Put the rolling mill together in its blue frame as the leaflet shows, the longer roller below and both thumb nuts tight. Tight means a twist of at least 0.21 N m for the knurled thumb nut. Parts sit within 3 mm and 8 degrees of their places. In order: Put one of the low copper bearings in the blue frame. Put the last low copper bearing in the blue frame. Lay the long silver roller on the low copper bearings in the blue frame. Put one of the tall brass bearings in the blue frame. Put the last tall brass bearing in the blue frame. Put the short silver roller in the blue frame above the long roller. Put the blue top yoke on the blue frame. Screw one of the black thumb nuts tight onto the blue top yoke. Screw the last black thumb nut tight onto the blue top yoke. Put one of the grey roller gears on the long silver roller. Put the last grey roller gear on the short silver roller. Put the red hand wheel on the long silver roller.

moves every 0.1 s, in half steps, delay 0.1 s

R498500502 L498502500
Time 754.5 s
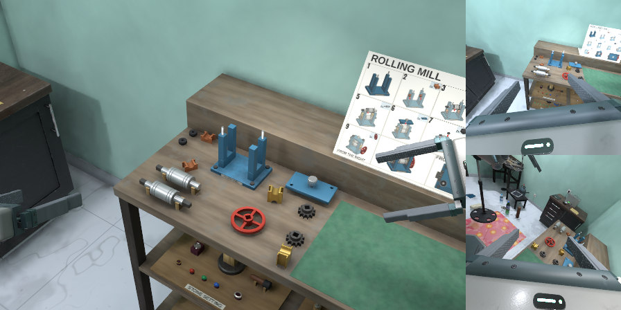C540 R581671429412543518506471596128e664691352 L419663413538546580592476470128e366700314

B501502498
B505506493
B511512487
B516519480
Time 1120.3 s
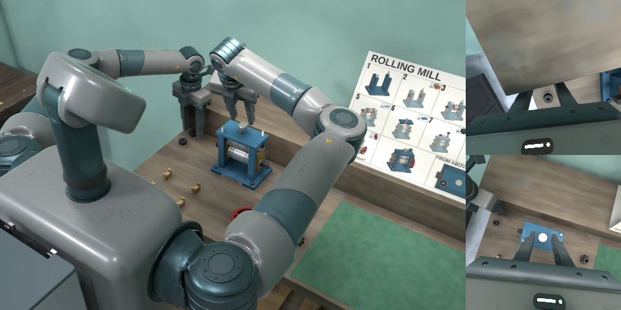C540 R515704533517593534590500457043e558652446 L475747578499600500575500434052e404663530

L500466494
hold
hold
hold
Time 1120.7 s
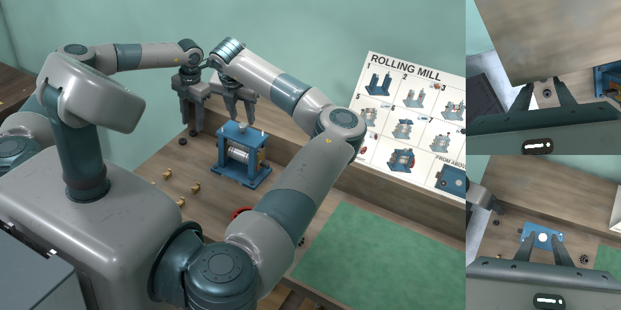C540 R515703533517593534590500457043e558652446 L475742577500600500576500435052e403660530

L500520498
L500540498
L500550498
L500544498
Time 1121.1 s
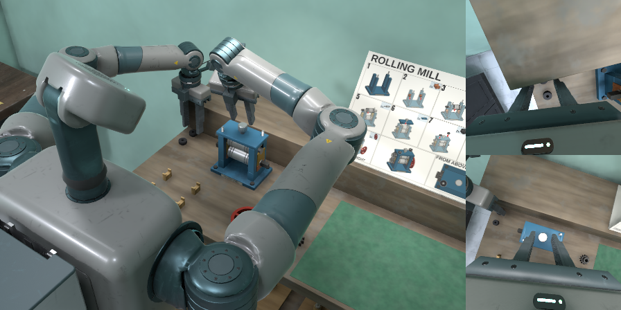C540 R515703533517593534590500457043e558652446 L475746577500600500576500435052e403662530

L500528496
hold
hold
hold
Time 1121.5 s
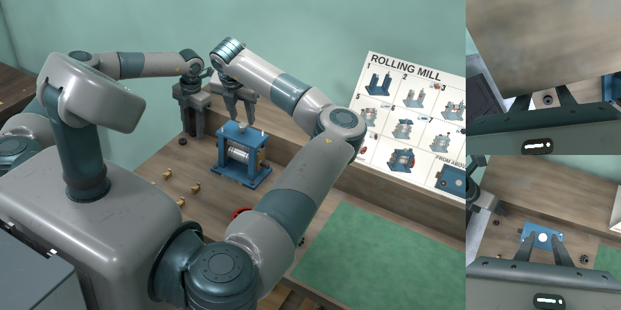C540 R515703533517593534590500457043e558652446 L475751578500600500576500435052e404665530

L500478498
L500460496
L498446496
L498450494
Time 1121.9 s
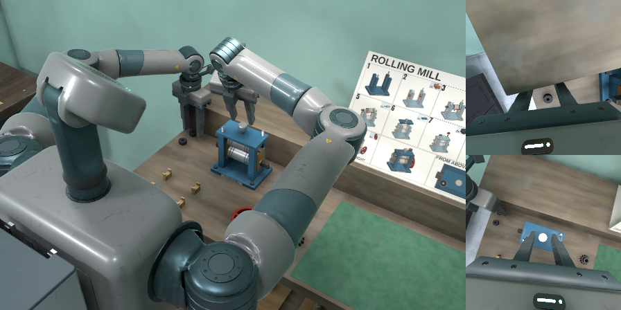C540 R515704533517593534590500457043e558652446 L475747578500600500576500435052e404664530

L496466496
hold
L498494498500500502500
L500498496
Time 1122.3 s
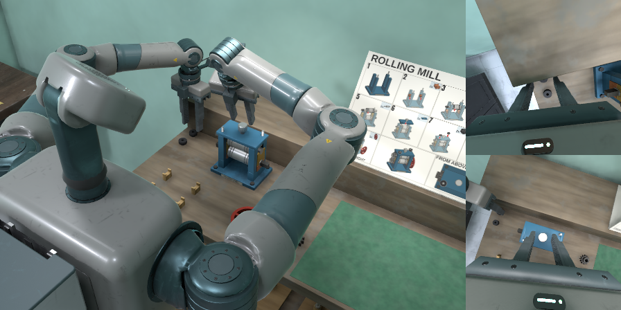C540 R515703533517593534590500457043e558652446 L475742578500600500576500435052e403661530

hold
hold
L500520496
L500540498
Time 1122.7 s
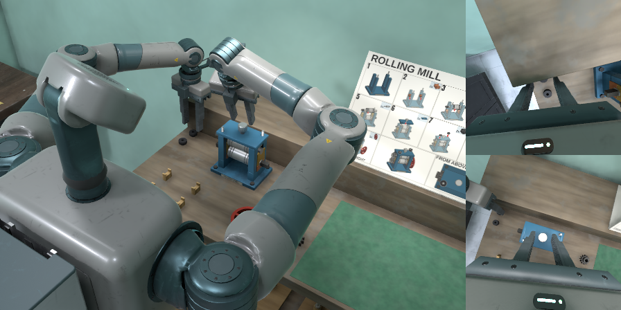C540 R515703533517593534590500457043e558652446 L475742578499600500576500435052e403660530

L500550496
L500542496
L498526494
L498512496
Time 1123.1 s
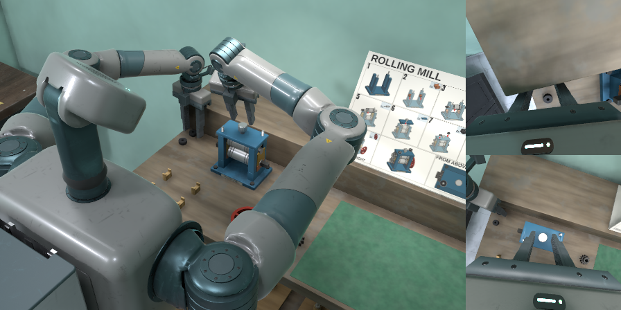C540 R515704533517593534590500457043e558652446 L475750577499600499576500435052e404664530

hold
hold
hold
L500478496
L502460494e514480499
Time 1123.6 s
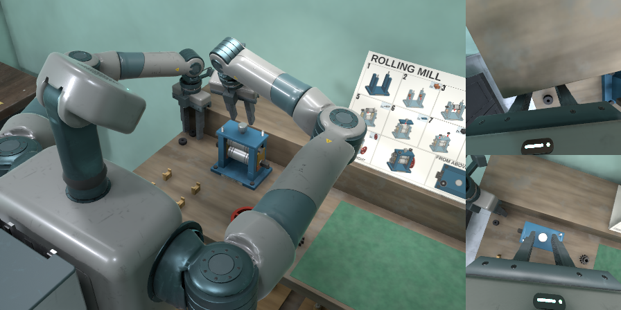C540 R515703533517593534590500457043e558652446 L475751577499600500576500435052e404665530

L502450496
L500456494
L500470496
hold
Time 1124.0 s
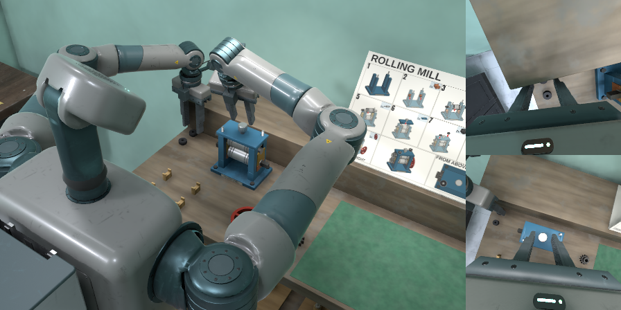C540 R515703533517593534590500457043e558653446 L475744577500600500576500435052e404661530

hold
hold
hold
L500518494
L498538494502500498500
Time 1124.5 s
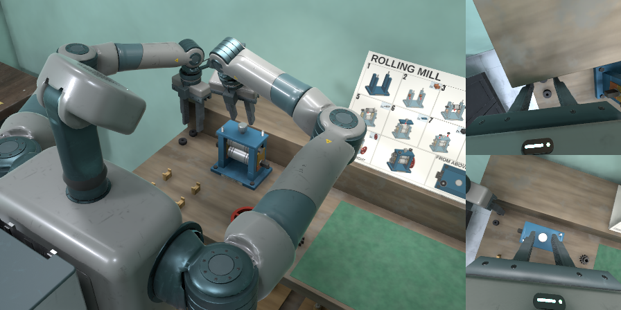C540 R515703533517593534590500457043e558653446 L475743577499600500576500435052e404660530

L498548496
L496544496
L498526498
L498512496
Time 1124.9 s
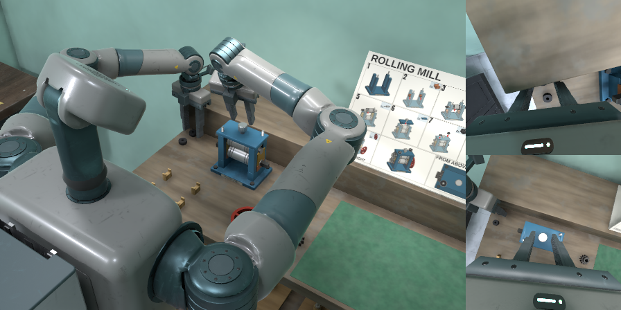C540 R515704533517593534590500457043e558653446 L475749577500600500576500435052e404663530

hold
hold
hold
L498478496
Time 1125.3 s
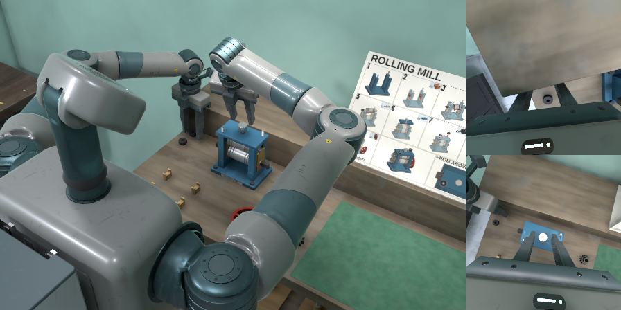C540 R515703533517593534590500457043e558653446 L475751577500600501576500435052e403664530

L498458498
L498446498
L498450496
L500466496
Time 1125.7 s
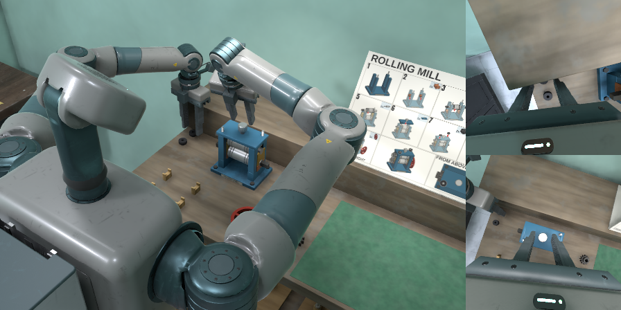C540 R515703533517593534590500457043e558653446 L474745577500600501576500435052e402662530

L500482496
hold
L500496498
hold
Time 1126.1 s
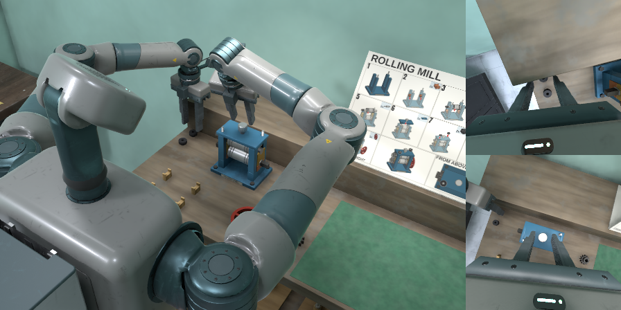C540 R515704533517593534590500457043e558653446 L474742577500600500576500435052e402660530

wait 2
L500520498
L500540498500500502500
L500552498
L500546498
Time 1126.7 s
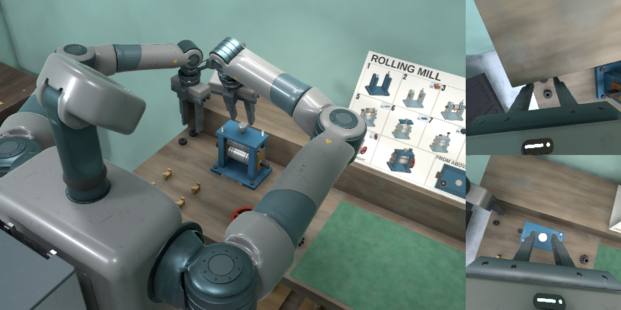C540 R515703533517593534590500457043e558653446 L474744577500600500576500435052e403661530

L500528496
hold
L500504496
L500500496
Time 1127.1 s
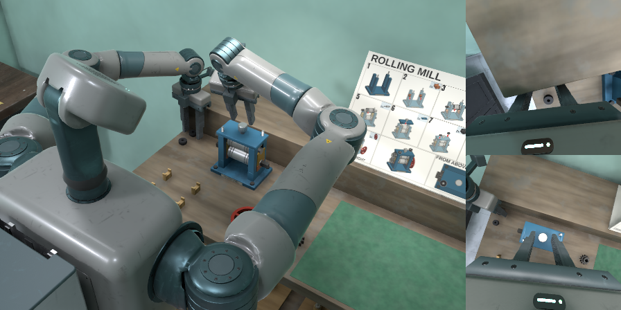C540 R515704533517593534590500457043e558653446 L475750578499600500576501435052e404664530

hold
hold
L500478496
L500458496
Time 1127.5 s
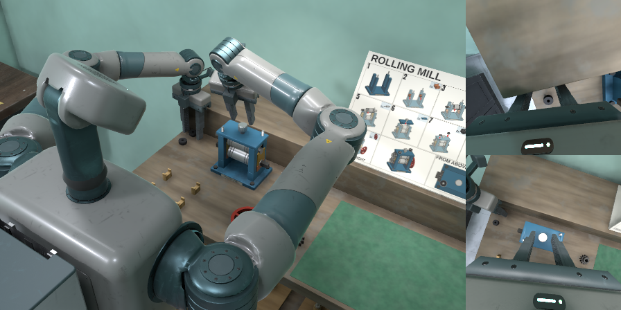C540 R515703533517593534590500457043e558653446 L475751578499600500576501435052e404664530

L500446496
L500452494
L500468494
L500484496498500500500
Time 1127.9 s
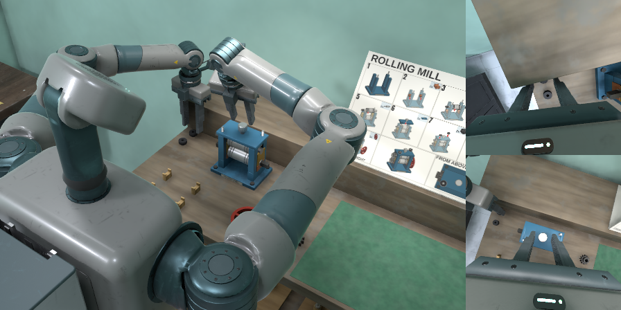C540 R515703533517593534590500457043e558653446 L475743577500600500576501435052e403661530

hold
hold
hold
L500520496
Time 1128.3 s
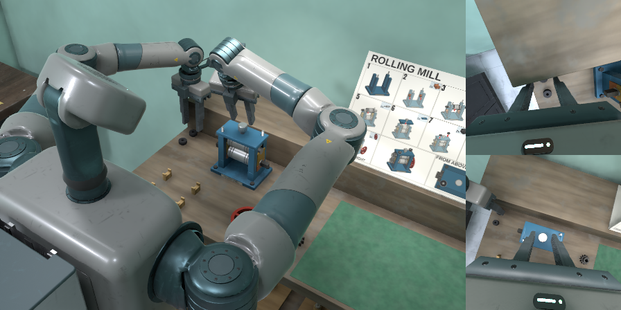C540 R515704533517593534590500457043e558653446 L475742577500600499576500435052e403660530

L500540496
L500550496
L500544496
L500526496
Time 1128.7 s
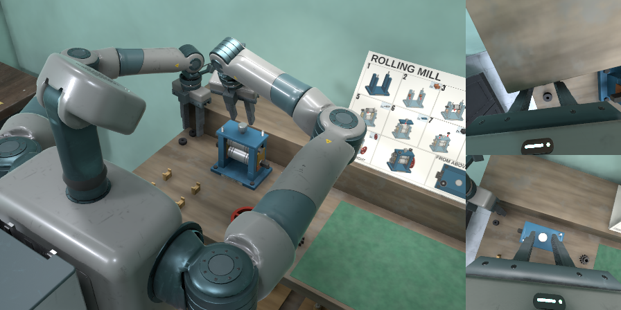C540 R515704533517593534590500457043e558653446 L475748577500600499576500435052e404663530

hold
hold
hold
L500478496
L500460496
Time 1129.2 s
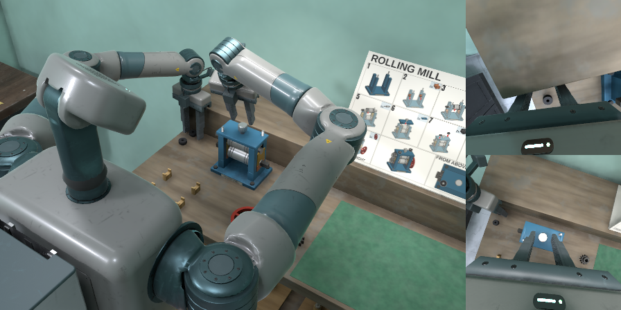C540 R515703533517593534590500457043e558653446 L475751577500600499576500435052e405665530

L502446496502500498500
L500450496
L500466496
L500482498
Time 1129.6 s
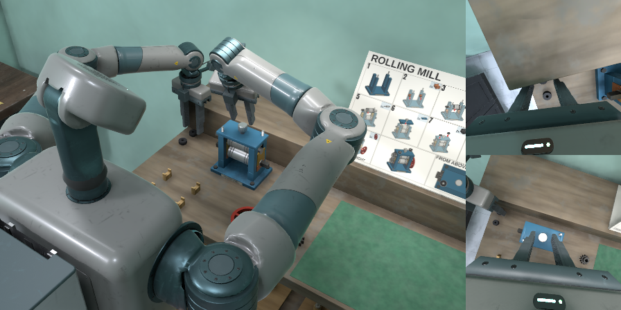C540 R515703533517593534590500457043e558653446 L475744577500600500576500435052e403661530

hold
hold
hold
hold
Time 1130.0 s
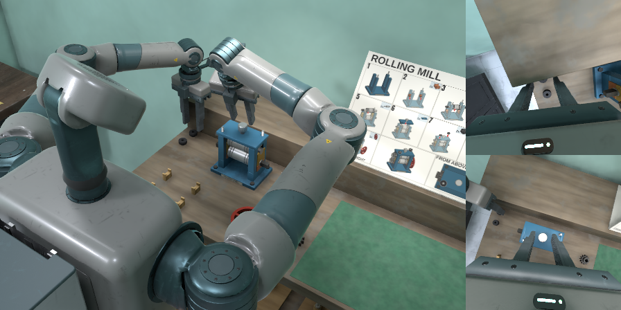C540 R515703533517593534590500457043e558653446 L475742577500600500576500435052e403660530

L498520496
L496542496500500502500
L496554496
L498546496
L500528496
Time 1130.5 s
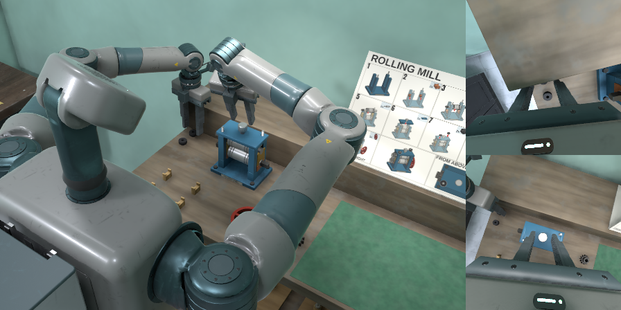C540 R515703533517593534590500457043e558653446 L475746577500600500576500435052e404663530

hold
hold
hold
L500478496
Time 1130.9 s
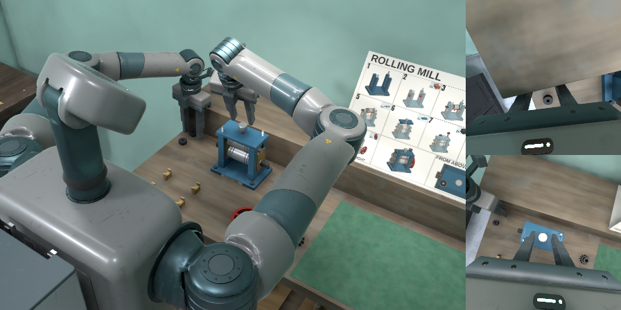C540 R515703533517593534590500457043e558653446 L475751577499600500576500435052e404665530

L500460496
L500446496e510474498
L498450494
L498466496
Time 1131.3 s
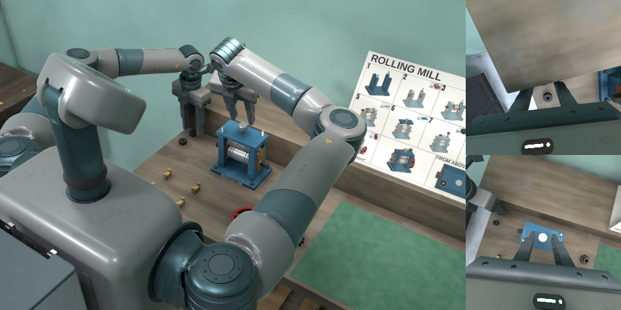C540 R515703533517593534590500457043e558653446 L475746577500600500576500435052e403662530

L500482498500500500500
L500494498
hold
hold
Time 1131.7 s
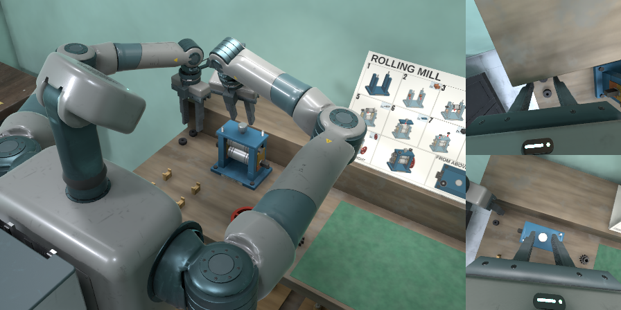C540 R515704533517593534590500457043e558652446 L475742577500600500576500435052e403660530

L498520496
L498542496
L498552496
L498546498
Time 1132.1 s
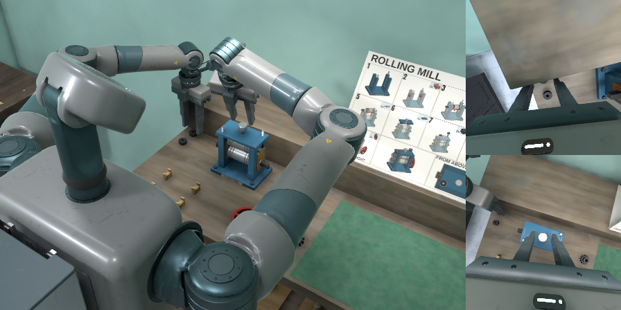C540 R515703533517593534590500457043e558652446 L475746577500600500576500435052e403661530

L498526498
hold
L500502496
hold
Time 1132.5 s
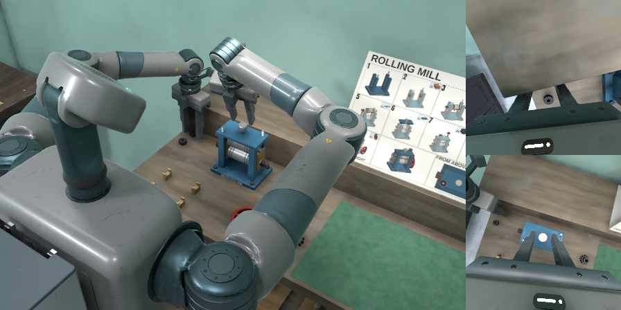C540 R515703533517593534590500457043e558652446 L474751578500600500576500435052e404664530

hold
L500478496
L500458494
L502446494
L502452494
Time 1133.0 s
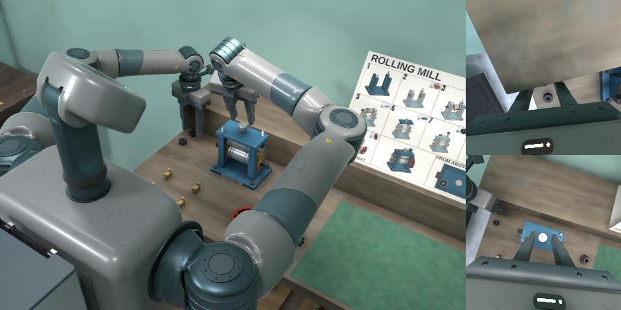C540 R515704533517593534590500457043e558652446 L475747577500600500576500435052e404663530

L502468496
hold
hold
hold
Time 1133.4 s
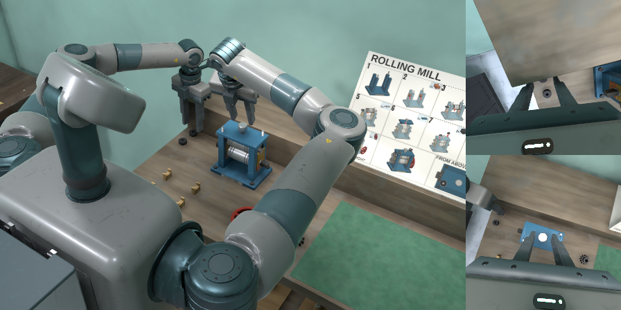C540 R515703533517593534590500457043e558652446 L475742577500600500576500435052e403660530

L500520496
L500540496
L498552496
L498544498
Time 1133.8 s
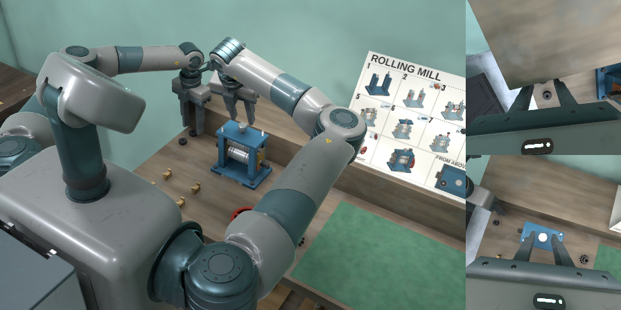C540 R515703533517593534590500457043e558652446 L475746577500600500576500435052e404662530

L498526496
L500512496
L500502496
hold
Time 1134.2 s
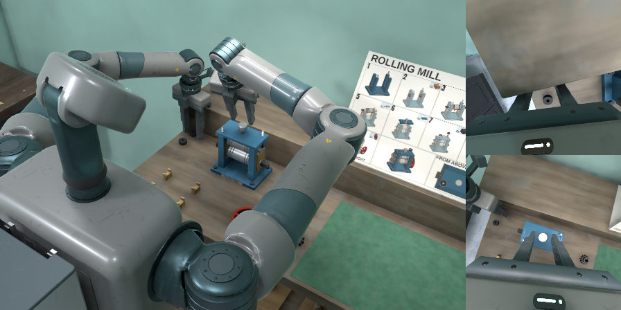C540 R515703533517593534590500457043e558652446 L475751577500600500576500435052e404665530

hold
L498478496
L498460494
L500446496
L500450496
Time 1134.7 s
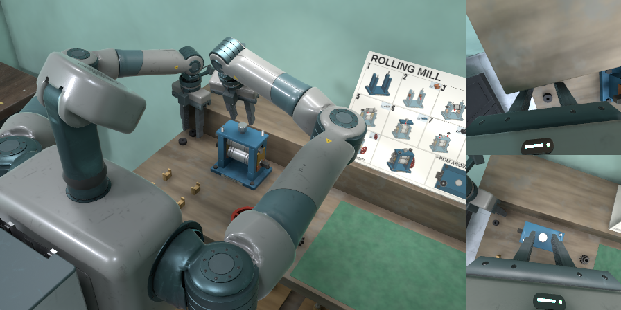C540 R515704533517593534590500457043e558652446 L475747577500600500576500435052e404663530

L500466496
hold
hold
hold
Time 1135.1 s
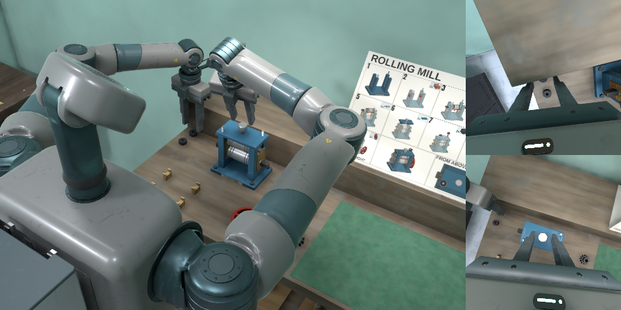C540 R515703533517593534590500457043e558652446 L475742577500600500576500434052e403660530

L500518498
L500538498
L500550500
L500544500
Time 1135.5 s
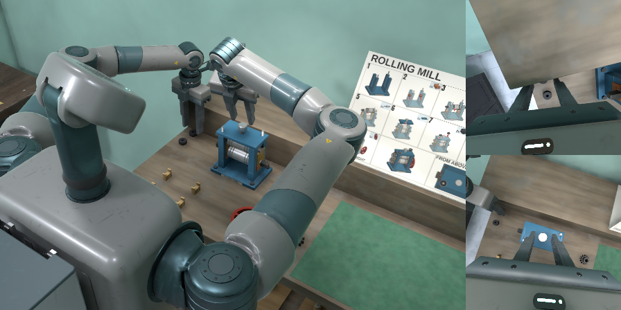C540 R515703533517593534590500457043e558652446 L475746577500600500576500435052e403662530

L500528498
hold
hold
hold
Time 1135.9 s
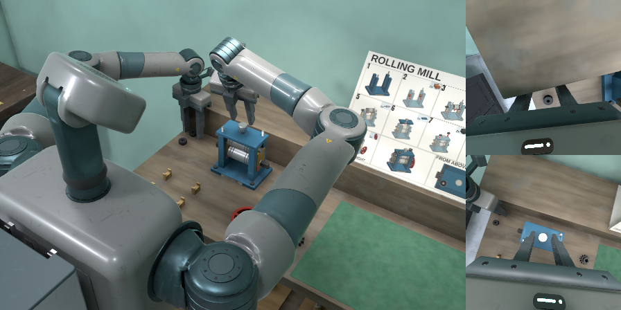C540 R515703533517593534590500457043e558652446 L475751578500600500576500435052e404665530

L500478498
L500460498
L500448496
L498452494
L498468494
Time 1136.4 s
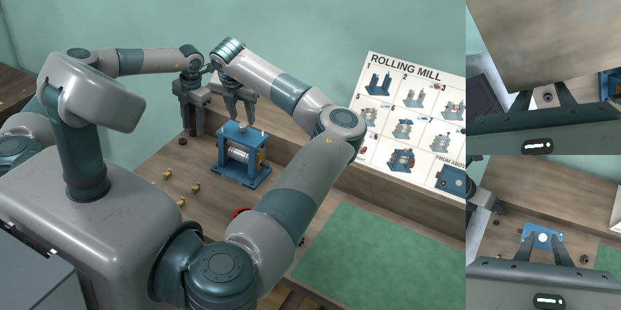C540 R515703533517593534590500457043e558652446 L475746578500600500576500435052e404662530

L500482496
L500492496
hold
hold
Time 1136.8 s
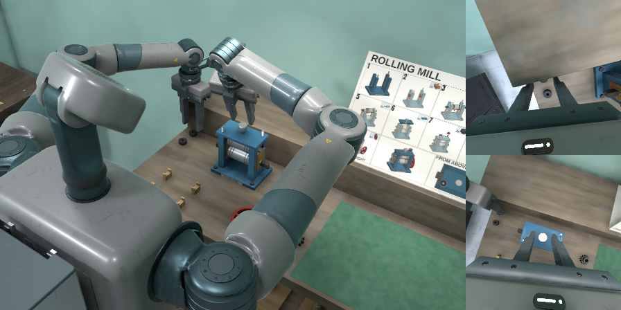C540 R515703533517593534590500457043e558652446 L475742578500600500576500435052e403661530

hold
L498520496
L498542496500498500500
L498552494
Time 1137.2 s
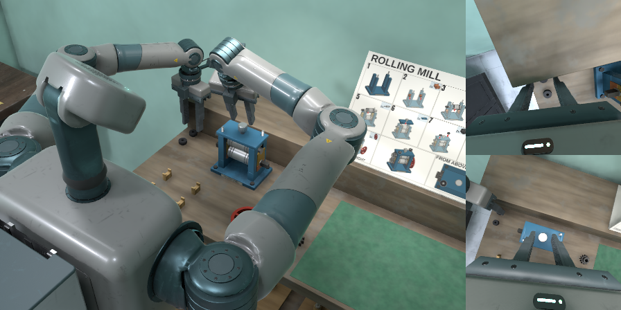C540 R515703533517593534590500457043e558652446 L475743577500600500576500435052e403661530

L500544496
L500528496
hold
hold
